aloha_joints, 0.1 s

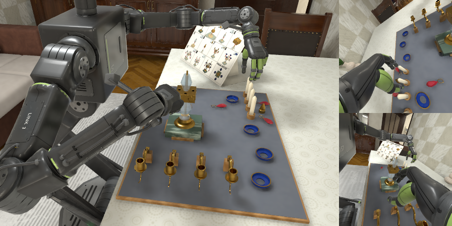R joints -3 65 17 131 122 -71 -18, 279 -194 214, -21 48 -85, 47 81 34, 53, tips 15 13 124, 24 80 126, 6 81 125, -10 40 66, -21 39 60. L joints 83 42 -73 73 106 -71 -39, 572 182 179, -2 -4 -100, -39 92 -3, 56, tips 15 -11 125, 23 -83 126, 6 -82 125, -10 -41 66, -21 -39 60. Torso joints 358. Base. Camera 397 -819 616, -11 83 -54, 99 14 1
[1.452, 0.735, -1.273, 1.280, 1.859, -1.234, -0.677, 0.58, 0.015, -0.011, 0.125, 0.023, -0.083, 0.126, 0.006, -0.082, 0.125, -0.010, -0.041, 0.066, -0.021, -0.039, 0.060, -0.061, 1.133, 0.299, 2.290, 2.138, -1.244, -0.321, 0.55, 0.015, 0.013, 0.124, 0.024, 0.080, 0.126, 0.006, 0.081, 0.125, -0.010, 0.040, 0.066, -0.021, 0.039, 0.060, 0.358, 0.000, 0.000, 0.000]

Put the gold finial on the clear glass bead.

[1.462, 0.614, -1.272, 1.070, 1.834, -1.261, -0.786, 0.53, 0.015, -0.016, 0.124, 0.023, -0.081, 0.126, 0.006, -0.080, 0.125, -0.010, -0.041, 0.065, -0.021, -0.039, 0.059, -0.060, 1.134, 0.301, 2.291, 2.140, -1.244, -0.319, 0.55, 0.015, 0.012, 0.124, 0.024, 0.080, 0.126, 0.006, 0.080, 0.125, -0.010, 0.040, 0.065, -0.021, 0.039, 0.060, 0.357, 0.000, 0.000, 0.000]
